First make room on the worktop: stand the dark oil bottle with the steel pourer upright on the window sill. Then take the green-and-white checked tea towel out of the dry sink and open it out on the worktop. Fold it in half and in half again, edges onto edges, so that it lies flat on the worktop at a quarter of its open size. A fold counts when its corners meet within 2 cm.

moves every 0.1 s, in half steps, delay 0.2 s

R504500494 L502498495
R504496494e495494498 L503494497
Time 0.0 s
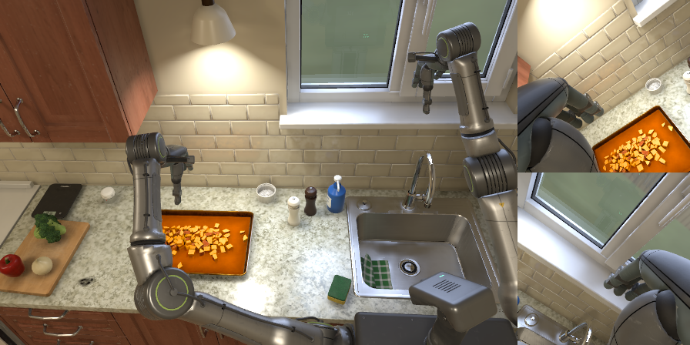C543 R602673511500600500509500600114t518487647i525624648m505625649r485625645l467623622e626684437 L427705465500600500491500400114t518513647i525376648m505376649r485375645l467377622e432694368

R504486494e495484498 L503484497e501484504
R502470495e495470498 L503468497e501470504
R502454495e494452496 L504452494e501454504
R504440494e491430482 L504438494e506438504
R504432494e486408463 L504430494e513428506
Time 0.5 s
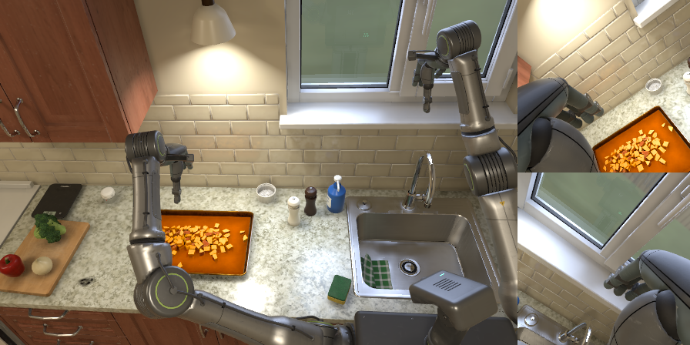C543 R602670511500600500509500600114t518487647i525624648m505625649r485625645l467623622e626680437 L427702465500600500491500400114t518513647i525376648m505376649r485375645l467377622e432690368

R504434494e488414468 L502432495e511432506
R504436494e487420473 L502434495e508434505
R502442495e493440494 L503440497e502440506
R503442497e495438493 L502442499e502440506
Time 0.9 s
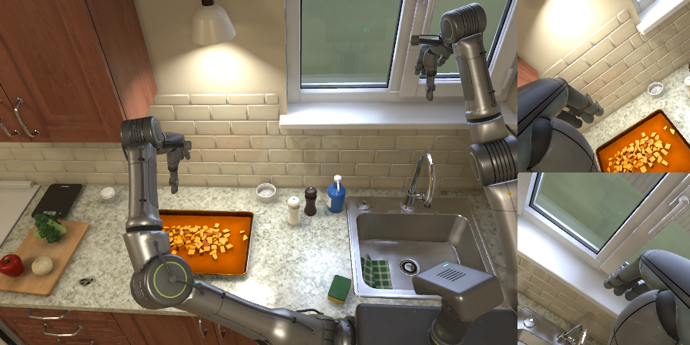C543 R602659511500600499509501600114t518487647i525624648m505625649r485625645l467623622e624666433 L427691465500600500491500400114t518513647i525376648m505376649r485375645l467377622e434679368

R503446497e498448505 L504444499e500444504
R505446496e498450507 L503444497e500444504
R504444494e498448505 L504442494e500444504
R503442492e497442497 L504440494e501442504
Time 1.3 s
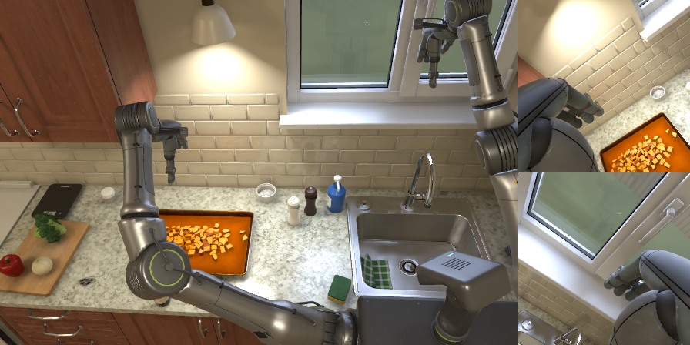C543 R602650511500600500509500600114t518487647i525624648m505625649r485625645l467623622e624657433 L427682465500600500491500400114t518513647i525376648m505376649r485375645l467377622e434670368

R503446492e498450505 L502442495e500444504
R503456492e505476530 L502452495e491456504
R504472494e506492532 L503468497e489472504
Re503500520 L504486499e493486503
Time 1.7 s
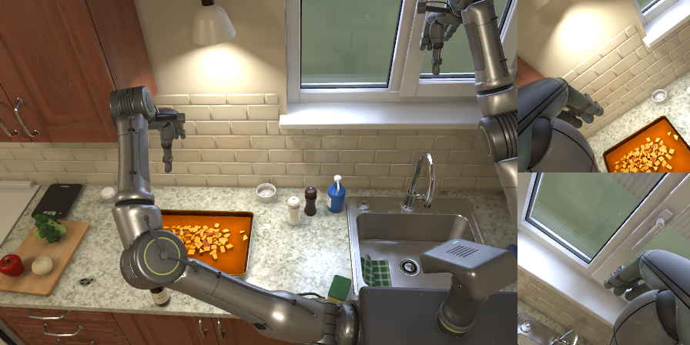C543 R602640511500600500509500600114t518487647i525624648m505625649r485625645l467623622e625649434 L427672465500600500491500400114t518513647i525376648m505376649r485375645l467377622e433661368

hold
hold
L503496492
hold
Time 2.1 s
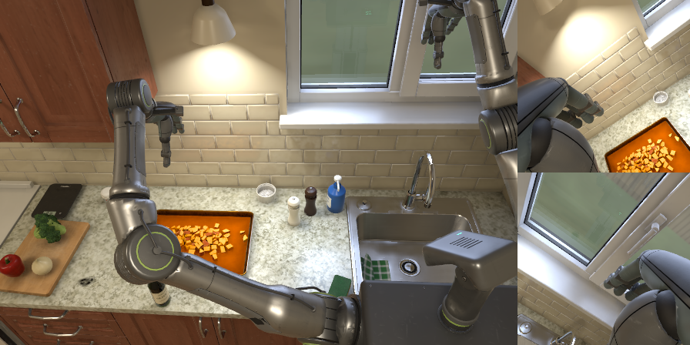C543 R602638511500600500509500600114t518487647i525624648m505625649r485625645l467623622e626650438 L427670466500600500491500400114t518513647i525376648m505376649r485375645l467377622e432660368

hold
hold
L504500499
L503506503
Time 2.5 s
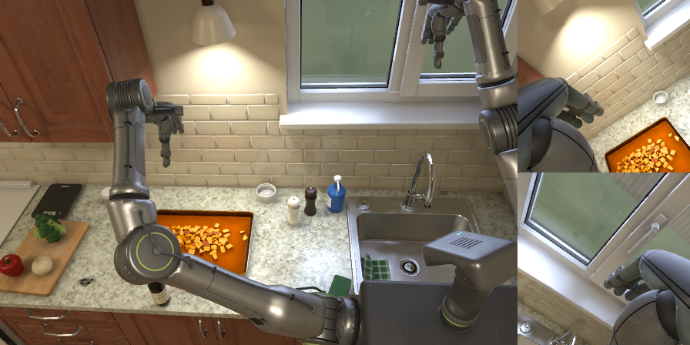C543 R602638511500600500509500600114t518487647i525624648m505625649r485625645l467623622e626649437 L427670465500600500491500400114t518513647i525376648m505376649r485375645l467377622e432660368

L504516509501500497500
L505528518500502496500
L503540525
L504552533500504494500
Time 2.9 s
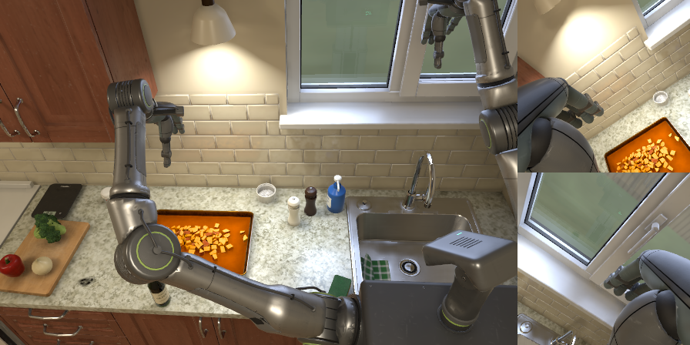C543 R602638511500600500509500600114t518487647i525624648m505625649r485625645l467623622e626649437 L427672467501600500491500400114t518513647i525376648m505376649r485375645l467377622e431661369

L507564540501504491500
L511578545502504489500
L512590549502504489500
L514602553501504487500
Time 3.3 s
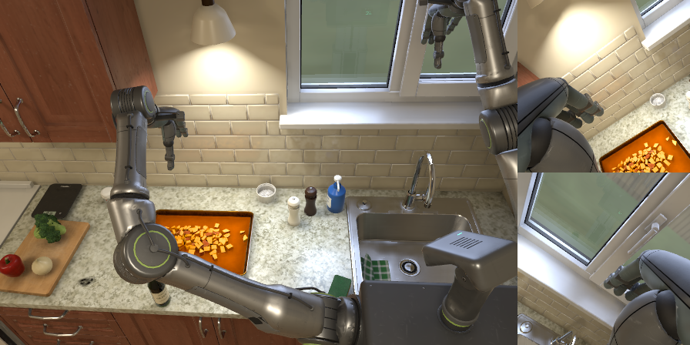C543 R602638511500600500509500600114t518487647i525624648m505625649r485625645l467623622e626649437 L427681473505600500489500401114t518513647i525376648m505376649r485375645l467377622e428665373

L517612551502504484500
L522622552504502481500
L528630551505502479500
L534636549506500476500
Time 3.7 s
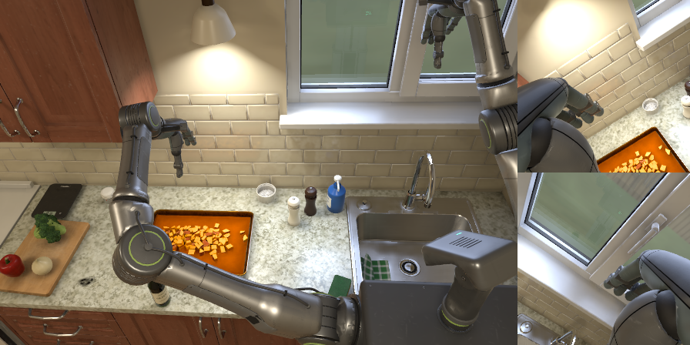C543 R602638511500600500509500600114t518487647i525624648m505625649r485625645l467623622e626649437 L430698482513599500487501401114t518513647i525376648m505375649r485375645l467377622e423674378

L539636547509498473500e465582522
L543630546515496471500e462592519
L544622543516492468500e468590512
L546616536518490468500
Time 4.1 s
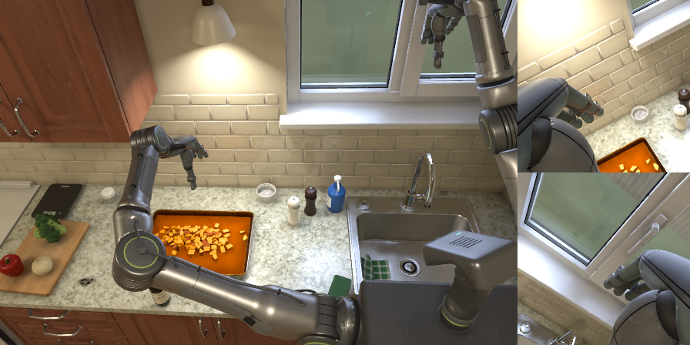C543 R602638511500600500509500600114t518487647i525624648m505625649r485625645l467623622e626649437 L436720492526596502487506401114t518513647i525376648m505375649r485375645l467377622e417687381

L548610531519488465500
L550606524518486463500
L547600516519482461500
L544594509519480461500
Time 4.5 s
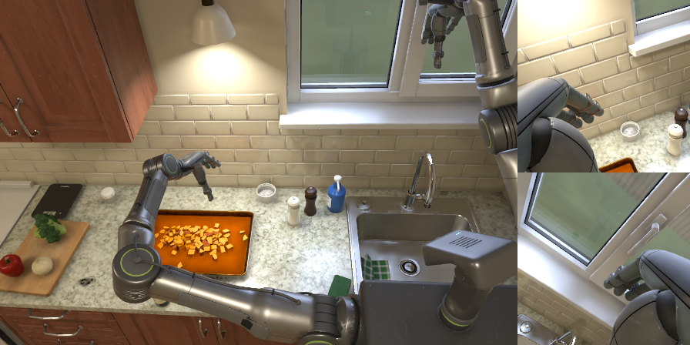C543 R602638511500600500509500600114t518487647i525624648m505625649r485625645l467623622e626649438 L444740500544589512494517402114t518513647i525376648m505375649r485375645l467377622e413701382

L539588502517476459500
L536582495517474459500
L532576490516474458500
L526570484516472458500
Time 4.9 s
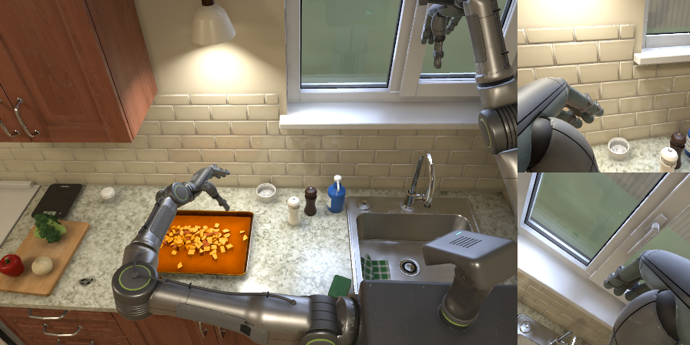C543 R602638511500600500509500600114t518487647i525624648m505625649r485625645l467623622e626649438 L451755503560575526510525404114t518513647i525376648m505375649r485375645l467377622e410716379

L519564478516470458500
L513558472515468460500
L508554465513466461500
L501548459511466462500
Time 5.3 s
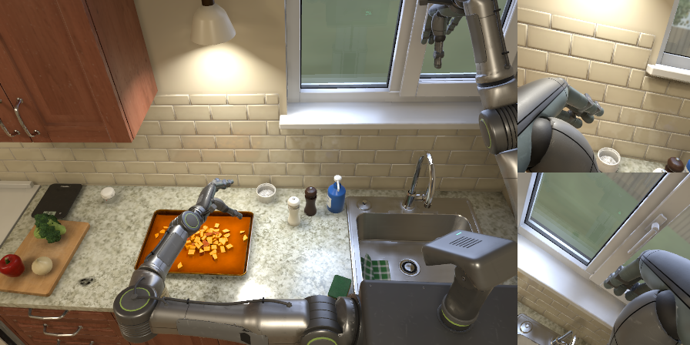C543 R602638511500600500509500600114t518487647i525624648m505625649r485625645l467623622e626649438 L456767502571556543532529410114t518513647i525376648m505375649r485375645l467377622e409732373

L496544455511466462500
L489540453510466464500
L485536450510464464500
L483534449509464467500
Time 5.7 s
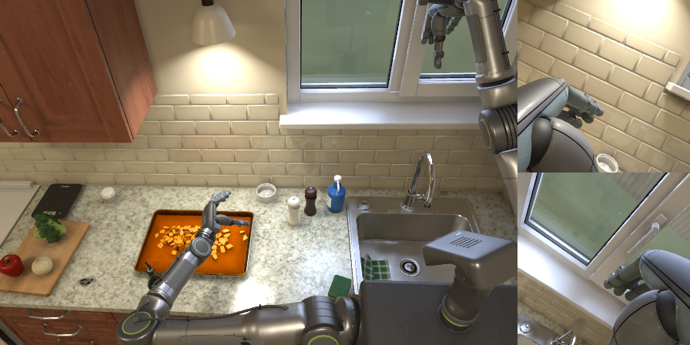C543 R602638511500600500509500600114t518487647i525624648m505625649r485625645l467623622e626649438 L456774497571537560555525420114t518513647i525376648m505375649r485375645l467377622e410745364

L480532448508466469500
L480528448506468472500
L478526448507470474500
L478522448506470476500
